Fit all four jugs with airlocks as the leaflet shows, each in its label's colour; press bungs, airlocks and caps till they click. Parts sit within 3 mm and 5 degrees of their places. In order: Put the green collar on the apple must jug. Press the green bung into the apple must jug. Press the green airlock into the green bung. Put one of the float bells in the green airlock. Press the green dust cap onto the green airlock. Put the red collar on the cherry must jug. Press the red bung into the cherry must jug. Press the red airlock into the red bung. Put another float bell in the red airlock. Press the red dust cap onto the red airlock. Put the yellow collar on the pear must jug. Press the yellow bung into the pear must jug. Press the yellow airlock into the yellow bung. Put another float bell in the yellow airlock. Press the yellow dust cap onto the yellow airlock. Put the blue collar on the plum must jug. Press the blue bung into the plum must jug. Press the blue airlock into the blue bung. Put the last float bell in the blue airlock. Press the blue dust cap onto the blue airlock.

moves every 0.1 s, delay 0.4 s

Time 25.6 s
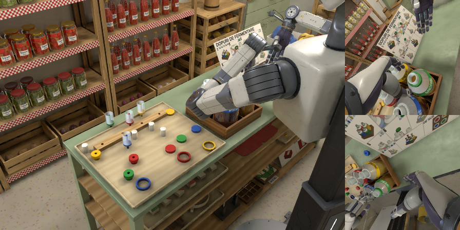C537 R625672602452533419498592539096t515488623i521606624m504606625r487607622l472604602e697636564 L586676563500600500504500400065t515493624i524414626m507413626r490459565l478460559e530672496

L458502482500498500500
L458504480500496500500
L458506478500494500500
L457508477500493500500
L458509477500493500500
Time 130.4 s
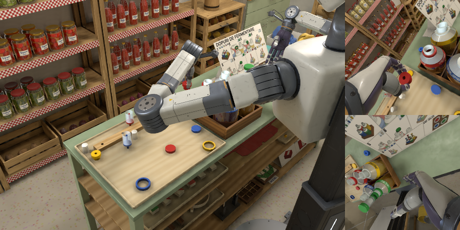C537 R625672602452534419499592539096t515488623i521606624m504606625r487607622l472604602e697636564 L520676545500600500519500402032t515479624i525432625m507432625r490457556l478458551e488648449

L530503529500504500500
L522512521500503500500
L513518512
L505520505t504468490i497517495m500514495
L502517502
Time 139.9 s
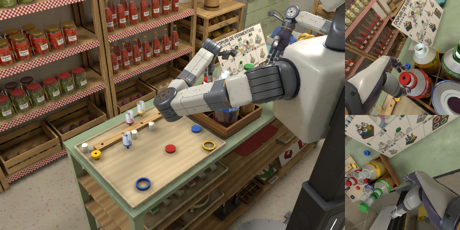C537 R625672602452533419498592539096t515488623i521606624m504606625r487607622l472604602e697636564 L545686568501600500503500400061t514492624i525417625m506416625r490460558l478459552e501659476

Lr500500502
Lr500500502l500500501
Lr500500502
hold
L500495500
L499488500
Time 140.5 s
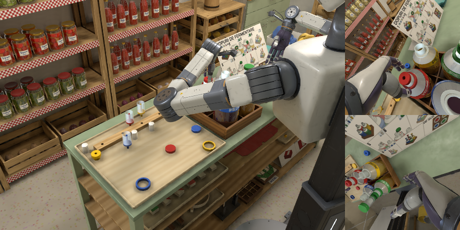C537 R625672602452533419498592539096t515488623i521606624m504606625r487607622l472604602e697636564 L545686568501600500503500400065t515493624i524414625m506413625r490459564l479461559e501659476

L499479500
L498475499
L492474498500499500500
L483479495500497500500
L471487493500496501500
L462498489500495501500
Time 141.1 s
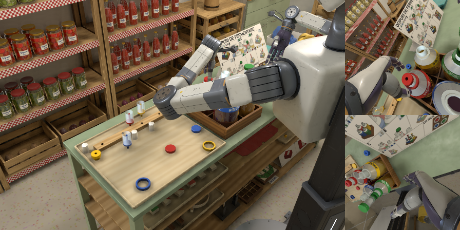C537 R625672602452533419498592539096t515488623i521606624m504606625r487607622l472604602e697636564 L544681568501600500503500400065t515493624i524414625m506413625r490459566l479461560e501658477

L455504487500494500500
L453507486500494500500
L453507487500494500500
L453508487500494501500
L454507487500494501500
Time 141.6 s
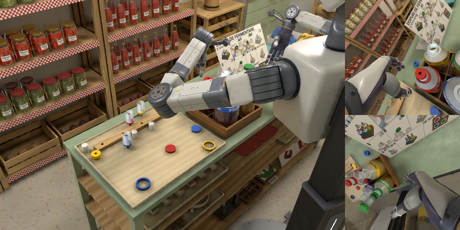C537 R625672602452533419498592539096t515488623i521606624m504606625r487607622l472604602e697636564 L532674565500600500509500400065t515493624i524414625m506413625r490459566l479461560e496653474

L456508487500494500500
L455510486500494500500e493490475
L454512486500494500500
L454512486500494501500
L454514485500494500500
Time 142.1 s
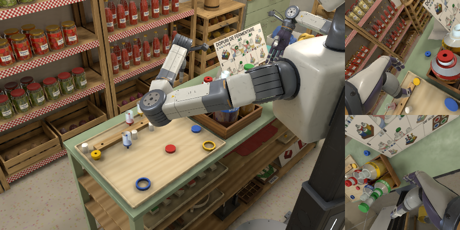C537 R625672602452533419498592539096t515488623i521606624m504606625r487607622l472604602e697636564 L508677559500600500520500402065t515493624i524414625m506413625r490459566l479461560e490650459

L455514486500494500500
L455514487500494500500
L455513488500495501500
L456513487500495501500
L456514487500495500500
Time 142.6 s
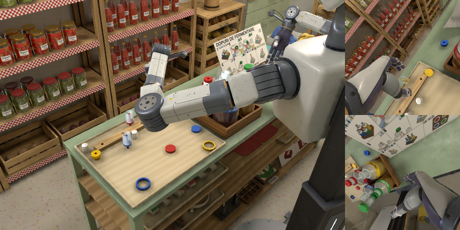C537 R625672602452533419498592539096t515488623i521606624m504606625r487607622l472604602e697636564 L485684552500600500530500405065t515493624i524414625m506413625r490459566l479461560e487646448

L458515487500495500500
L462520487500495500500
L471528488
L482534491500498501500
L492534495
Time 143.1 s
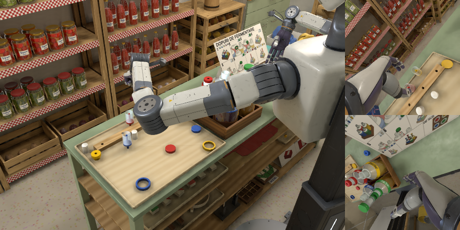C537 R625672602452533419498592539096t515488623i521606624m504606625r487607622l472604602e697636564 L462690546500600500538500408065t515493624i524414625m506413625r490459566l479461560e487645443

L498529498
L500523500
L500515500
Le499499500
L500501500
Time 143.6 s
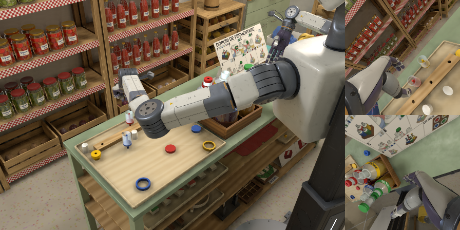C537 R625672602452534419498592539096t515488623i521606624m504606625r487607622l472604602e697636564 L451705542500600499542500409065t515493624i524414625m506413625r490459566l479461560e488649442

hold
hold
hold
L500504500
L500508500
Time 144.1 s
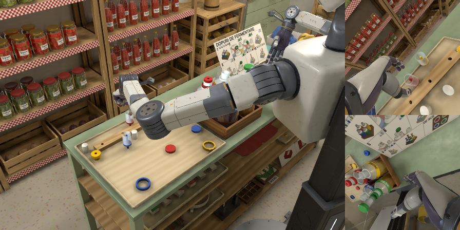C537 R625672602452533419498592539096t515488623i521606624m504606625r487607622l472604602e697636564 L451710542499600499542500409065t515493624i524414625m506413625r490459566l479461560e489650443

L500513500
L500516500
L501517500
L501516500
L500514500
L500513500
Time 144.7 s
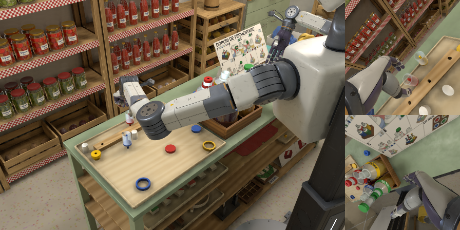C537 R625672602452533419498592539096t515488623i521606624m504606625r487607622l472604602e697636564 L451713542499600500542500409065t515493624i524414625m506413625r490459566l479461560e489651444

L499510499
L499508499
hold
hold
hold
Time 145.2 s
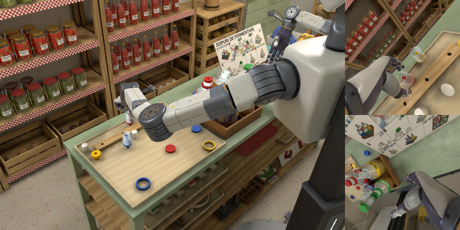C537 R625672602452533419498592539096t515488623i521606624m504606625r487607622l472604602e697636564 L452720542499600500542500409065t515493624i524414625m506413625r490459566l479461560e491655445

Lt500494500i500505500m500505500
L500500500
Lm500505500
Lt500495500i500505500m501505500
Lt500496500i500505500m501505500
Lt500496500i500505500m500505500
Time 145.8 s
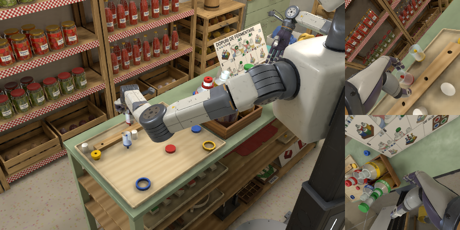C537 R625672602452533419498592539096t515488623i521606624m504606625r487607622l472604602e697636564 L451722542499600499542500409063t515492624i524415626m506414626r490459566l479461560e491655445

Lt500496500i500505500m500505500
Lt500496500i500505500m500505500
Lt500496500i500505500m500505500
Lt500496500i500505500m500506500
Lt500496500i500506500m500506500
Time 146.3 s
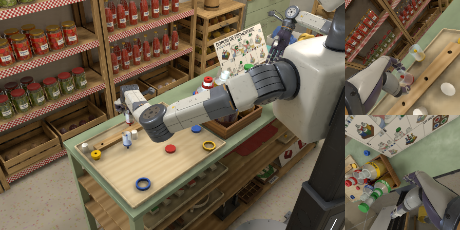C537 R625672602452533419498592539096t515488623i521606624m504606625r487607622l472604602e697636564 L451722542499600500542500409047t515485624i524423626m507423626r490459566l479461560e491655445

Lt500496500i500506500m500506500
Lt500501500i500501500m500506500
Lt500497499i500502499m500501499
Lt501491499i499503499m500502499r500500498l500499498
Lt501491499m500500499r500500497l501500497
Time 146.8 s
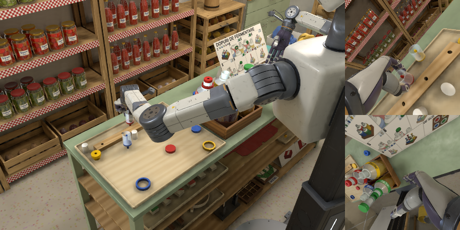C537 R625672602452533419498592539096t515488623i521606624m504606625r487607622l472604602e697636564 L451722542499600500542500409034t515480624i524430626m506431626r490459566l479461560e491655445

Lm500502499
Lt500494499i500504499m500503499r500500497l501500497
Lt501487497i499508498m500506497r500500497
Lt502478494i499512497m499511496
Lt503472492i498515496m499513495r500500497l500500498
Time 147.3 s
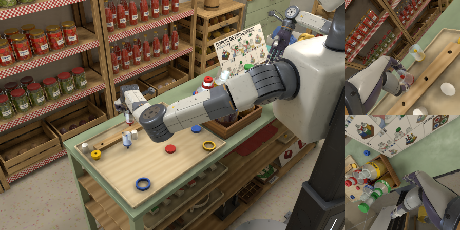C537 R625672602452533419498592539096t515488623i521606624m504606625r487607622l472604602e697636564 L451722542499600500542500409032t515479624i524431626m506432626r490459564l479461558e491655445

Ll500500498
Lt502472492i498516496m500512496r500499497l500500498
Ll500499498
hold
hold
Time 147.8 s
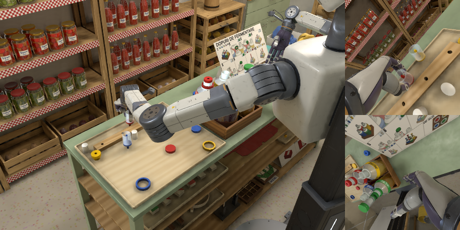C537 R625672602452533419498592539096t515488623i521606624m504606625r487607622l472604602e697636564 L451723542499600499542500409030t515477624i524432625m506434625r490460560l479461555e491655445

L500493500r499499499l500499499
L500485500
L500476500
L501470499
L501460500
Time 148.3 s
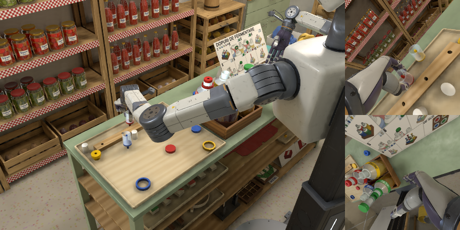C537 R625672602452533419498592539096t515488623i521606624m504606625r487607622l472604602e697636564 L451722542499600500542500409029t514477624i525432626m506434625r490459557l479460552e491655445

L501453500
L503451501
L507453501500501499500
L516459504500502499500
L525465507500504500500t504472491i497516495r500499499l500499499
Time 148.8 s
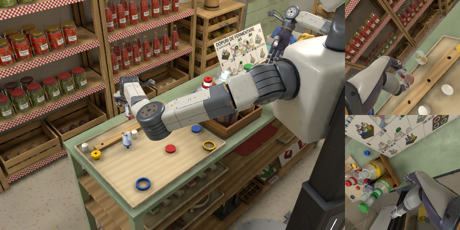C537 R625672602452533419498592539096t515488623i521606624m504606625r487607622l472604602e697636564 L452710542499600500542500409029t514477624i525432626m506434625r490458557l478459551e489650443

L535473510500505500500
L541475511500506499500
L544477512500506499500t505469489i497518494m499514495e498495505
L544477512500507500500t505465487i497520493m499515494
L542478512500507500500t505462485i497522492m500517493
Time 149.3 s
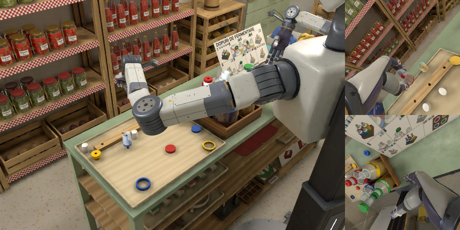C537 R625672602452533419498592539096t515488623i521606624m504606625r487607622l472604602e697636564 L458688543499600500540500408029t514477624i525432626m506434625r490458556l478459551e486643440

L542479512500506499500
L542478513500506499500
L543477513500506499500t503469489i497518494m499513494
L545478513500507499500t502473491i497516495m499511495
L546481513500507499500
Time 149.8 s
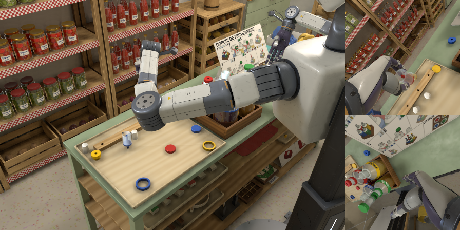C537 R625672602452533419498592539096t515488623i521606624m504606625r487607622l472604602e697637564 L479676548499600500530500404028t516477624i524432626m506435625r490457556l478458550e486642443

L546485514500506499500
L544489515500506499500t503471490i497517494m500512495
L546493516500506498500t503473492i497517495m500511496
L547496516500506498500
L547496515500505498500
